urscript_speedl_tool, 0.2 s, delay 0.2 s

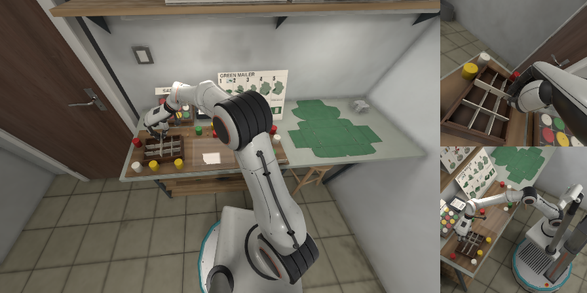R -321 609 519, -11 99 4, -99 -10 -10, 0, tips 21 57 177, 34 74 178, 9 77 177, -14 61 80, -31 60 72. Camera 697, 0 81 59, 100 0 0

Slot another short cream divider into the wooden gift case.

speedl(in_tool([0.010, -0.007, 0.011, 0.00, 0.00, 0.00]), a=5)
rq_move(254)
set_thumb([0.000, 0.000, 0.000])
set_index([0.000, 0.000, 0.000])
set_middle([0.000, 0.000, 0.000])
set_ring([0.000, 0.000, 0.000])
set_little([0.000, 0.000, 0.000])
